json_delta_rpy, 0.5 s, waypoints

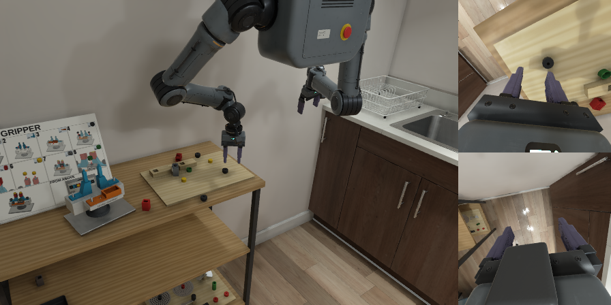R 350 -446 164, 24 -20 -95, -3 -98 20, 94. L 244 90 65, 0 0 -100, 57 82 0, 46. Base. Camera -788 855 775, 72 -52 -47, -57 -82 4

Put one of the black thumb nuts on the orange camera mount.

{"right": {"position": {"x": 0.0, "y": -0.1, "z": 0.0}}, "left": {"position": {"x": -0.8, "y": 19.0, "z": 0.9}, "rotation": {"roll": 0.5, "pitch": 0.3, "yaw": 21.9}}, "base": {"forward": -0.1, "left": 0.1, "turn_left": 0.0}}
